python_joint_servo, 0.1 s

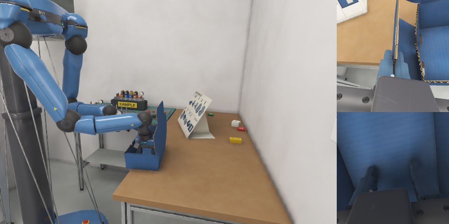R joints -20 19 76 13 -90 -66, 528 0 19, 2 24 -97, 100 -7 0, 56. L joints -19 -22 116 -37 -45 16, 474 179 94, 84 16 -51, -8 -91 -42, 6. Torso joints 759. Base. Camera 706 -943 507, -8 96 -25, 100 9 3
right.servo_j([-0.346, 0.337, 1.325, 0.227, -1.564, -1.148])
right.gripper.move(0.056)
left.servo_j([-0.336, -0.379, 2.024, -0.651, -0.791, 0.274])
left.gripper.move(0.006)
torso.move(0.759)
base.move(0.000, 0.000, 0.000)

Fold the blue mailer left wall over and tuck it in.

right.servo_j([-0.345, 0.341, 1.300, 0.225, -1.544, -1.152])
left.servo_j([-0.389, -0.368, 2.037, -0.702, -0.849, 0.298])
left.gripper.move(0.000)
